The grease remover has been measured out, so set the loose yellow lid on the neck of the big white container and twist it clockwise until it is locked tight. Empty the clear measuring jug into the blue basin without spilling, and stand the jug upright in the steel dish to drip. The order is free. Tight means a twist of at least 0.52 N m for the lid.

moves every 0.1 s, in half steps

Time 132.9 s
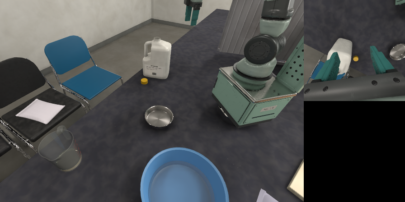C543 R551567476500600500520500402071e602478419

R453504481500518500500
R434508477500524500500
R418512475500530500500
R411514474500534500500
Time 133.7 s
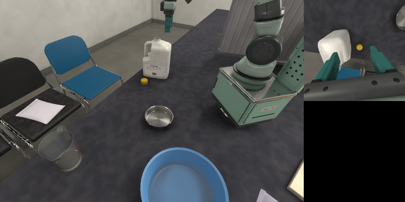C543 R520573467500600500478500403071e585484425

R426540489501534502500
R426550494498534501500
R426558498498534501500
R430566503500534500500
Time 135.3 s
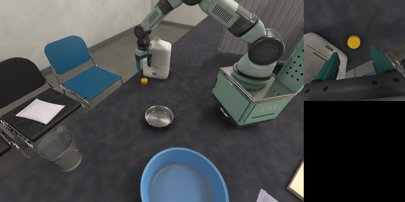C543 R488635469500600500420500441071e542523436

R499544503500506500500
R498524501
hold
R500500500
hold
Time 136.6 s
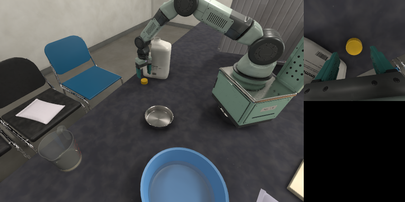C543 R487650471500600500419500442071e538534439

R499554503
R498548501
R501544502
R501534502
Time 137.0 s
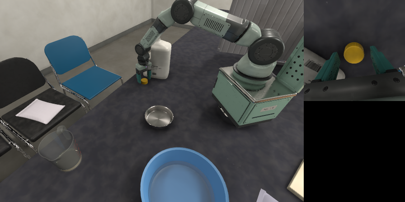C543 R487659471500600500419500442071e535542441

R501524502
R500514500
R500506500
hold
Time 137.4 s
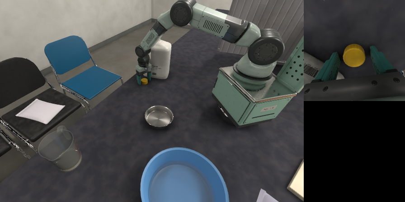C543 R487662471500600500419500442071e535544441

hold
R500500500500500500460
R500500500500500500460
R500500500500500500460
R500500500500500500460
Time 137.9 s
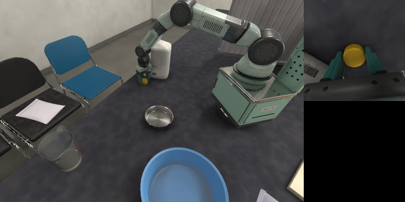C543 R487662471500600500419500442049e535544441

R500500500500500500490
R500500500500500500490
R500500500500500500490
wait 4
R500488500500498500500
R500474500500496500500
R500454500500492500500
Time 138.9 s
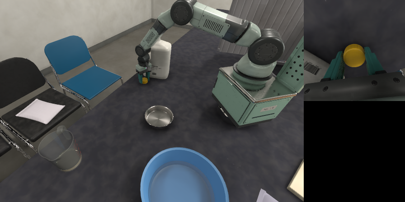C543 R487660471500600500419500441047e535542441

R498438496500488500500
R499420492500484500500
R502408488500480500500e527430491
R503402492500478500500e532430493
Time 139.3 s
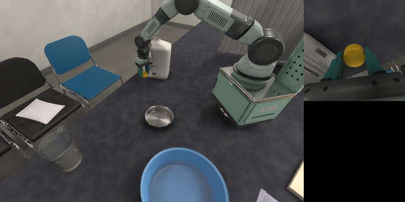C543 R487644470499600500426499433047e539531439

R504406498499476498500e533438495
R503412501499470498500e531448496
R501420502500466500500e530456499
R502420499500462500500e530456499
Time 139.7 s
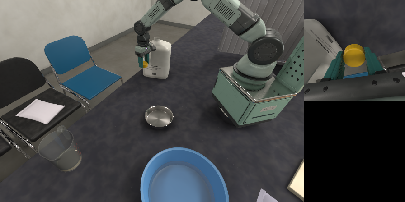C543 R487626470499600500442500419047e546519439

R504426498499462498500
R504428498500462500500
R503434501500462500500
R503438501500462500500
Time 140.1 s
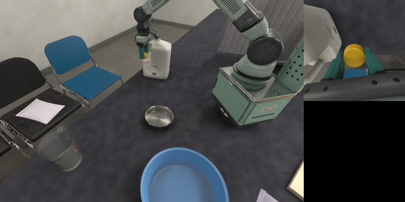C543 R488611469500600500466500406047e552511438

R500444500500462500500
R502450504500462500500
R502456504500462500500
R503460507500464500500
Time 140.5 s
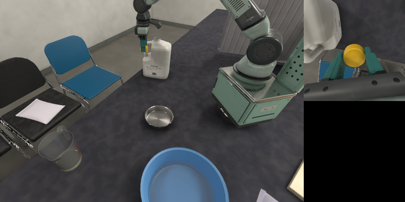C543 R488600470500600500493500400047e556507439

R504460509500464500500
R506464510499462498500
R507466512500462500500
R509466516500462500500
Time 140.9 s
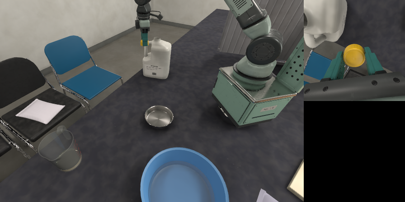C543 R490593472500600500519500402047e559505440

R509468516500462500500
R511472517500462500500
R512474519500462500500
R515478520500464500500
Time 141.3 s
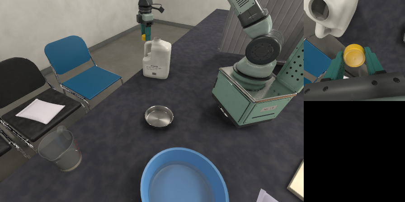C543 R492587476500600500545500411047e562504443

R514482518500462500500
R516486517500462500500
R515488520500462500500
R517490519500462500500
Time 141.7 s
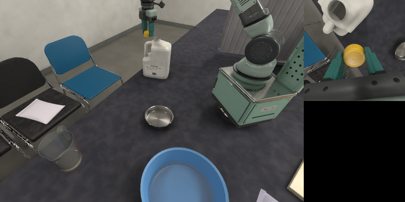C543 R495583479500600500567500426047e566503445

R517494521500462500500
R519494520500464500500
R520494522500462500500
R522494521500462500500
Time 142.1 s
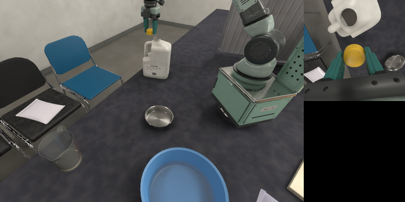C543 R498582484500600500585500447047e569502448

R525496524500462500500
R526496526500462500500
R527498528500462500500
R525500524500466500500
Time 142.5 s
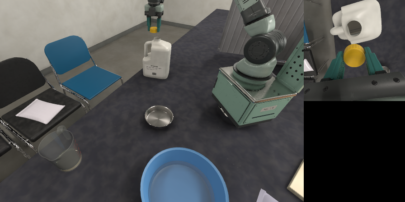C543 R504581489500600500596500472047e573502451

R524500521500472500500
R517498515500480500500
R511498511500486500500
hold
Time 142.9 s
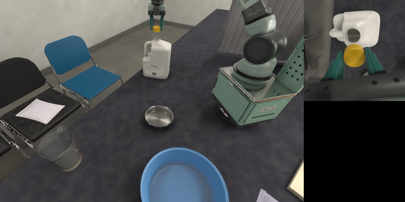C543 R507581492500600499599500487047e576501453

hold
R500500500
hold
R501500502
R501504508
R502510514
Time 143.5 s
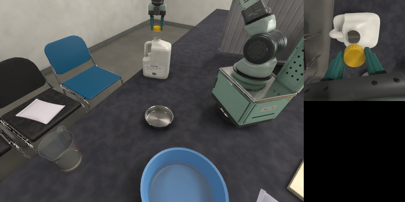C543 R508581494500600500599500488047e576501453

R501522523502500499500
R502532525
R502540521
R504540514501500502500
